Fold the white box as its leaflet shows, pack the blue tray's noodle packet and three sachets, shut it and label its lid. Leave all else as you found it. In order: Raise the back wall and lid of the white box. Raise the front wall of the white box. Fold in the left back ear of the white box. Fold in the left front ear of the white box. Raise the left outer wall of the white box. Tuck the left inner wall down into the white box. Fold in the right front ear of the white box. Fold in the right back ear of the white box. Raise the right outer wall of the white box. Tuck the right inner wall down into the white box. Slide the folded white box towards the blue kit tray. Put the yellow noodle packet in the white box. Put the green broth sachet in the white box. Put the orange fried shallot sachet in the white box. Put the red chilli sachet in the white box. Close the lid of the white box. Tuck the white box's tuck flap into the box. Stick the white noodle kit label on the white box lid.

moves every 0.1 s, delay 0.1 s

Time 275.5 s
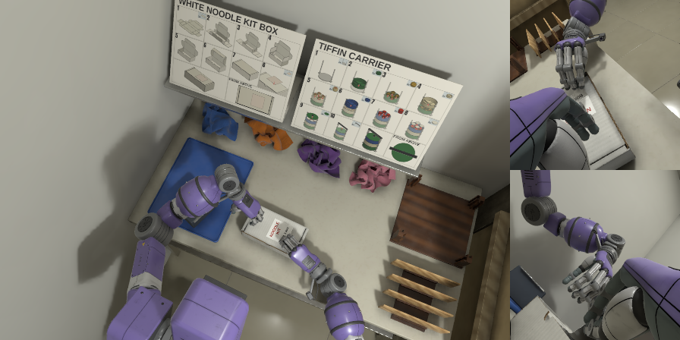C567 R521861335447549569452416523000t515543624i521553625m504551623r488549622e572835230 L485851356480598498412483544060t515490624i521415626m504415625r487415622e415820333

L522507495499500501500
L526507494
L525508494
L524510494500499500500
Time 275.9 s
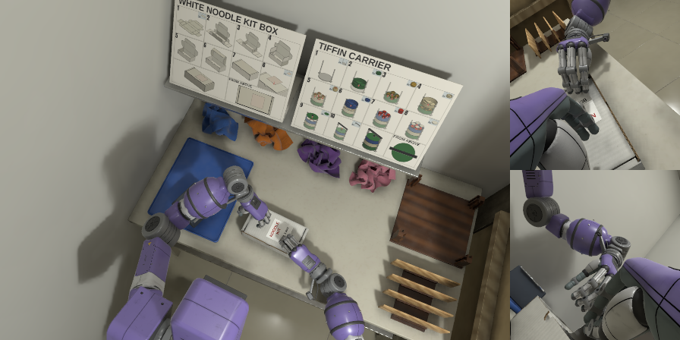C567 R521861335447549569452416523000t515543624i521553625m504551623r488549622e572835230 L492853354479598497412482544060t515490624i521415626m504415625r487415622e422821333

L522512493
L517516493500500500500
L512518494
L506514497
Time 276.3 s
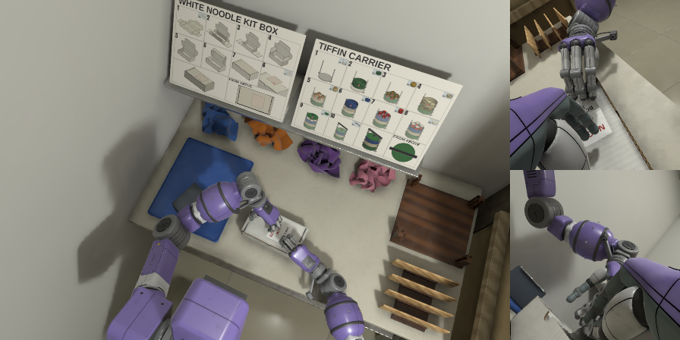C567 R521861335447549569452416523000t515543624i521553625m504551623r488549622e572835230 L501858351478598496412482543060t515490624i521415626m504415625r487415622e429823332

L501508499
L500505500
L500505500
Lr500499500
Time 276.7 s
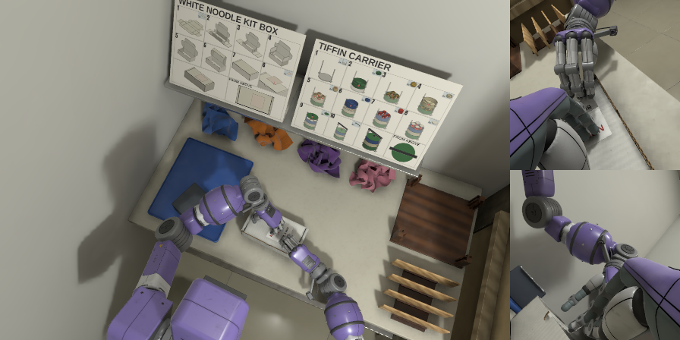C567 R521861335447549569452416523000t515543624i521553625m504551623r488549622e572835230 L503862351479598497412483543060t515490624i521415626m504416625r487416622e431825331

hold
Lm499498501
Lm499497502r500497500
Rt502508498i500495499 L499505501
R501500499t501503499i500498499m500499499 L499506500501500500500
R503500499t500499500i500501500m500501500r500501500 L498507500503500500500m499496502r500497500
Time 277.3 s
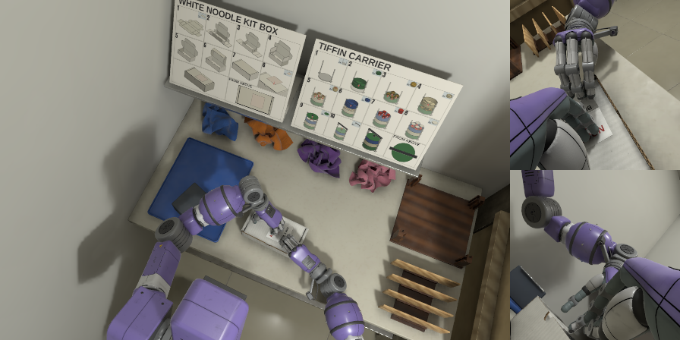C567 R521861335447549569452416523000t515543624i521553625m504551623r488549622e572835230 L503862350480598497412484544059t515491624i521415626m504418625r488416621e430825331

R504500499m500502500r500502500 Lm499494502
R504500499t500498500i500502500m500503501r500503500
R506500497t500498499i500503500m500503500r500503500 L498507501500500502500m499493502
R510499495t500494499i500507500m500506500r500507500
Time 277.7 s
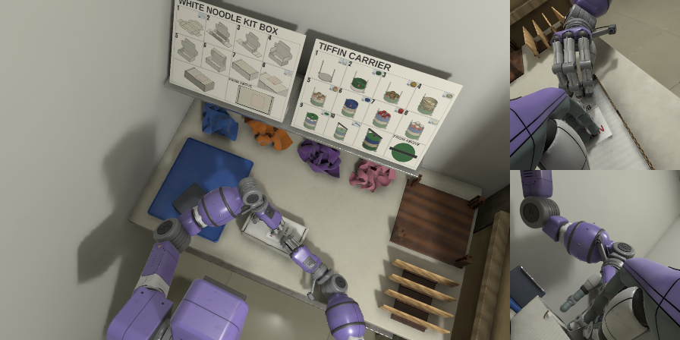C567 R522861335447549569452416523000t515540624i521554625m504552623r488551622e572835230 L504863350482598499411484544059t515491624i521415626m504418625r488414621e429826331

R513498494t500491499i500509500m500509501r500511500 Lm499492502r500501500
R515497493t500492499m500509502r500511500 Li500502500
R519498492499499500500t500495500 Li500501500r500502500
R525498492497498499500
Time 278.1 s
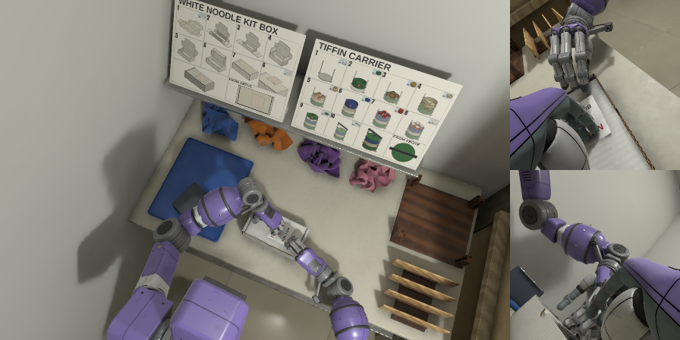C567 R527860332447549570452416523017t515530624i521563625m504561624r488561622e574833227 L504863350482598500411484544060t515491624i521415626m504416625r488414621e429826331

R529499494493496498500m500501500
R530502497489493497500 Lm498495502
R531504499487491496500
R528506500487490496500
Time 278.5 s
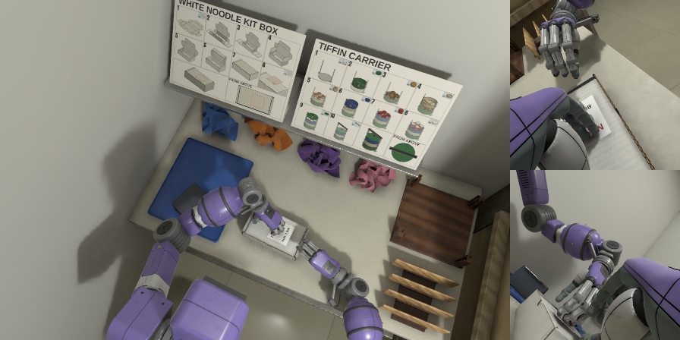C567 R539860329445557561448419527020t515529624i521564625m504564625r488564622e578826228 L504863350483598500411485544060t515491624i521416626m504415625r488415621e429826331

R516513502486490496500 Lm499495503
R505522504485490495500
R496527507489492496500
R491525507494495498500
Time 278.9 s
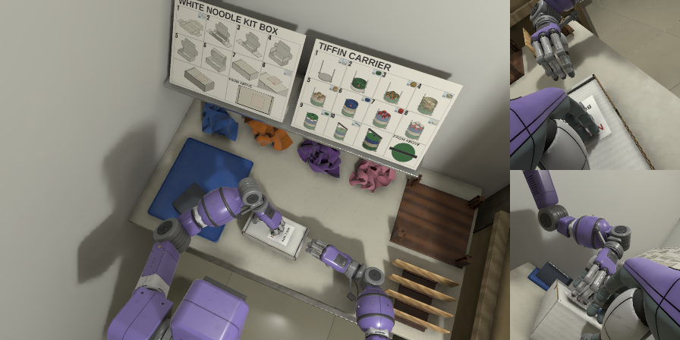C567 R546866328441571539438430534020t515529624i521564625m504564625r488564622e579822239 L504862350483598500412485544060t515491624i521416626m504416625r488415621e429826331

R493516505497498499500
hold
hold
hold
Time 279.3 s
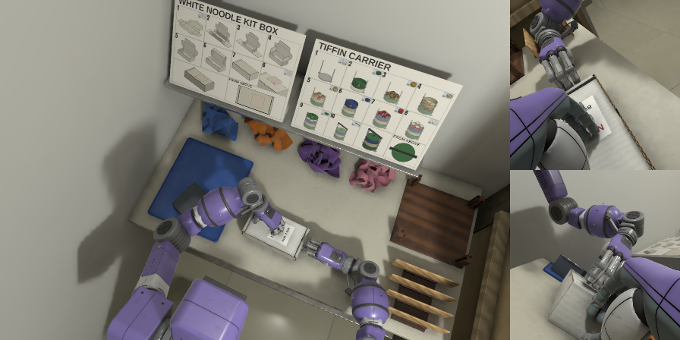C567 R544873330441574532435433535020t515529624i521564625m504564625r488564622e576825245 L504862350483599500411485544060t515491624i521416626m504416625r488415621e429826331

Rm500501501
hold
R500500502 Lm498494502
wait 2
Rm500502500
hold
L498508502
L501507500499499503500
L505506499m499494501
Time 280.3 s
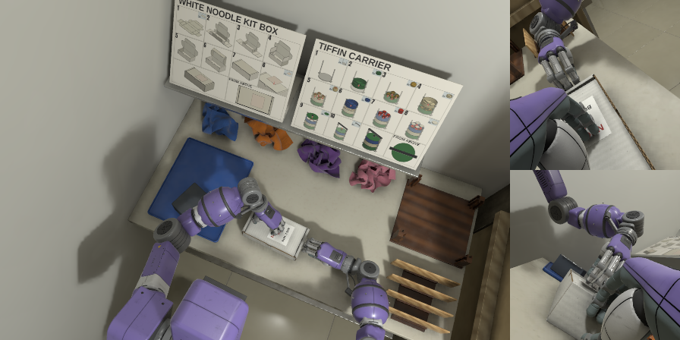C567 R544873330441574532435433536020t515529624i521564625m504564625r488564622e576824245 L504862350483598499412485544060t515491624i521416626m504416625r488415621e429826331

L510506496499499503500m499492501
L515505493
Rm500502501 L518504491500500502500m499488502
Rm500503501 L518505490m500487502
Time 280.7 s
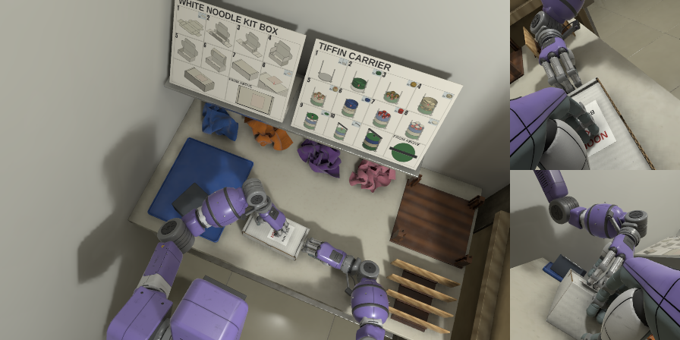C567 R544873330441574532435433536020t515529624i521564625m504564625r488564622e576824245 L507863349481598498411484543058t515491624i521416626m503420625r488416621e433825331

L518505490m500487502
L517506491m500485502r499497501
L510505494m500485502r500499500
L503504497
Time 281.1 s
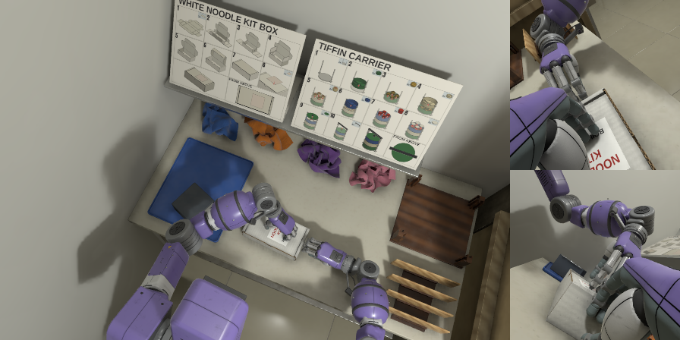C567 R544873330441574532435433536021t515529624i521564625m504564625r488564622e576824245 L516862345481598498411484543059t515491624i521416626m504418625r488415622e439825329

L499498499m500485502
L495492500
L483493502
Rm499500500 L471497502m501505499
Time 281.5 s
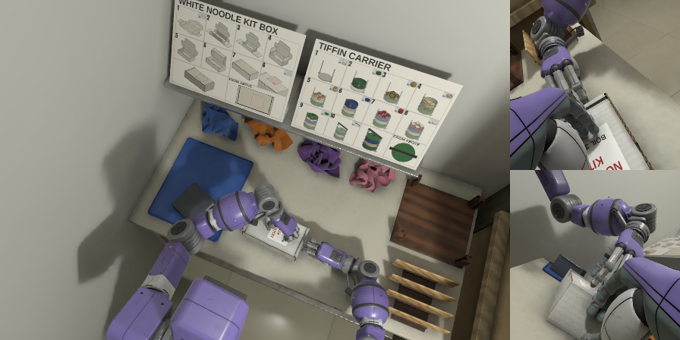C567 R544873330441574532435433536021t515529624i521564625m504566626r488564622e576824245 L516861344480598498412483543065t515491624i521416626m504405627r488415621e440824330

Rm500498499 L465500502m500511499e467504504
L467502502m500511499
L480508501
L493512500
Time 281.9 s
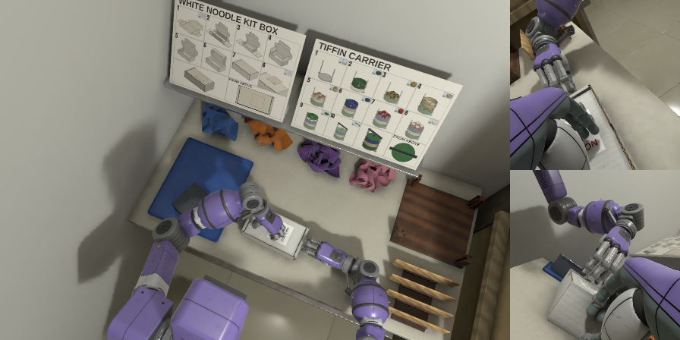C567 R544873330441574532435433536021t515529624i521564625m504565625r488564622e576825245 L502860345480598499412483543061t515491624i521416626m504413626r488415621e427826331

L499509500
L501505500
L507504496
L515504492
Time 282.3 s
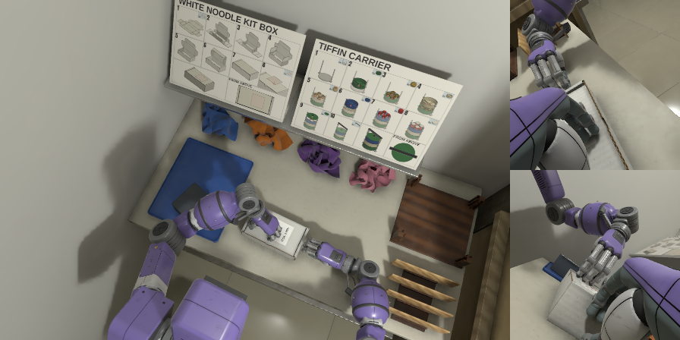C567 R544873330441574532435433536021t515529624i521564625m504564625r488564622e576825245 L501863345481598498411484544059t515491624i521416626m504417625r488415621e425828330

L521504489m500495501
L522503489
L521503489m500492502
L519503490m500492502r499497501
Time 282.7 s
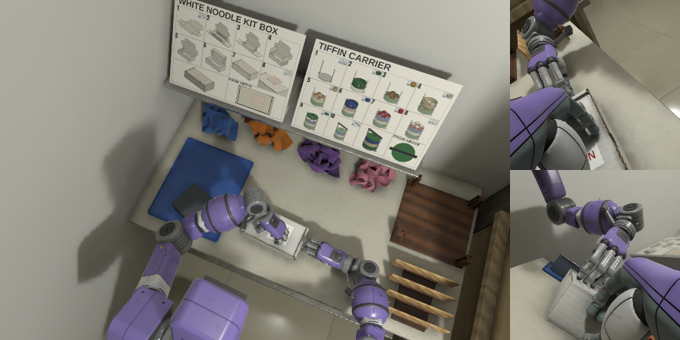C567 R544873330441574532435433536021t515529624i521564625m504564625r488564622e576825245 L508863341480598498411483543058t515491624i521416626m504420624r488417621e431828330

L512503494m500491502
L504502498m500490502
L500496500m500490501
L498491503m500490501
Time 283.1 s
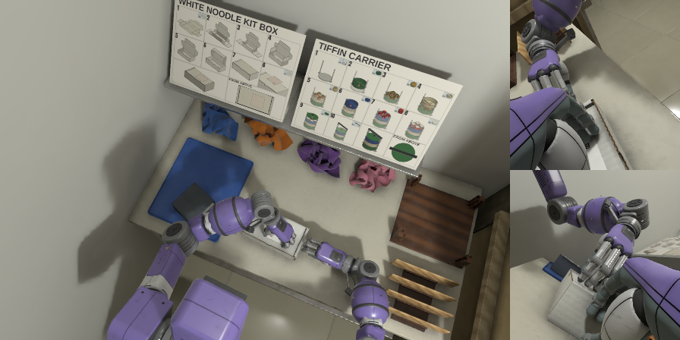C567 R544873330441574532435433536021t515529624i521564625m504564625r488564622e576825245 L513863339480598498411483543059t515491624i521416626m504419625r487416622e435828329

L493492517m500497500
L487497533m500504500r501501500
L484500540m500506499
L486502537
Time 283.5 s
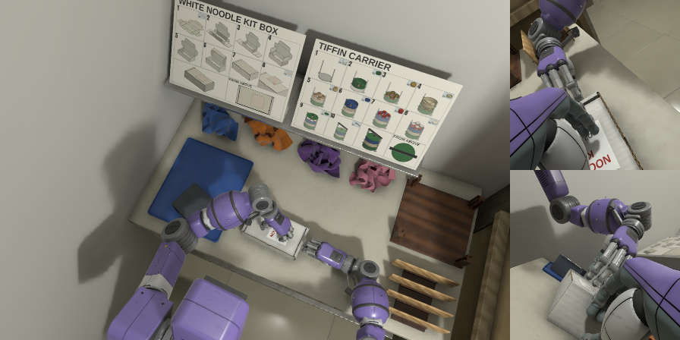C567 R544873330441574532435433536021t515529624i521564625m504564625r488564622e576825245 L510860346480598498412483543062t515491624i521416626m504411626r487414622e435825331

L492507522
L497512507
L500509500
L500506500
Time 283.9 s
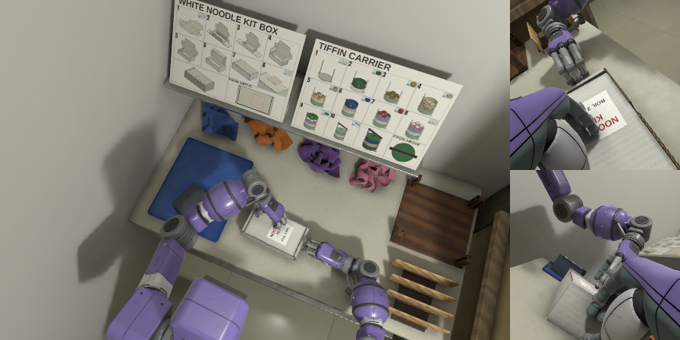C567 R544873330441574532435433536021t515529624i521564625m504564625r488564622e576825245 L506862356481598498412483544060t515491624i521416626m504416624r488415622e435822332

L507506496m499499502r499499500
L515505492m499498502
L520505489m499495502r499497500
L522505488m500492502r499496500
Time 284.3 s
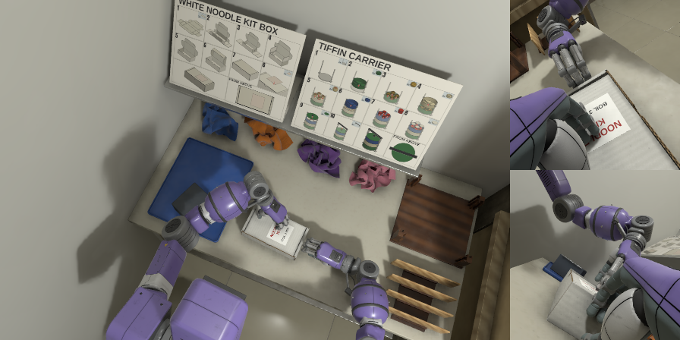C567 R544873330441574532435433536021t515529624i521564625m504564625r488564622e576825245 L509863355481598498411484543057t515491624i521417626m504421624r488418622e437822331

L522505488i500498500m500491502r500495500
L520505489m500490502r500495500
L512505493m500488502r500495500
L504503496m499487502
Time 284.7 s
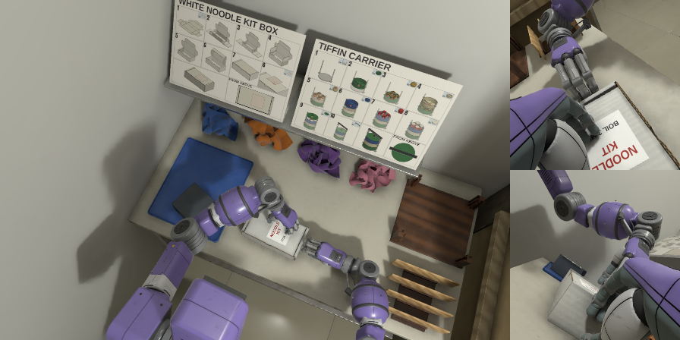C567 R544873330441574532435433536021t515529624i521564625m504564625r488564622e576825245 L518863351481598498411484543057t515491624i521416626m504421624r487416621e444822330

L498492500i501498500m499487502
L495481502i501500500m499487502
L496484502i500501500m500498500r500502500
L498493500m501506499
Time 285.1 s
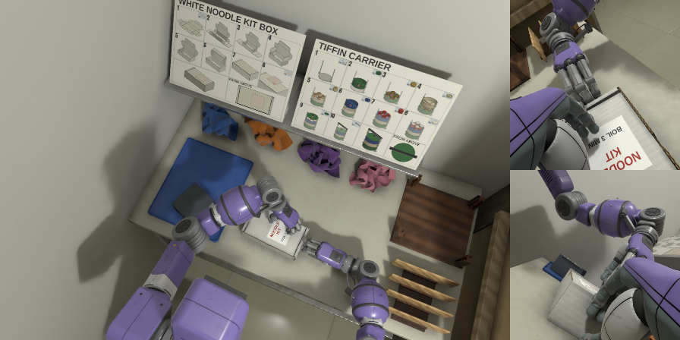C567 R544873330441574532435433536021t515529624i521564625m504564625r488564622e576825245 L518859350480598498412483543064t515491624i521415626m503408626r487412621e444820331

Lm501508499
Lr500501500
R502498499t500496500i500504500m500504500r500505500 L500498501t500504500i500496500m500499500r500497500
R509487495t500491500i500510500m500510500r500510500 L496484502t500509500i500491500m500491500r500491500e497490505
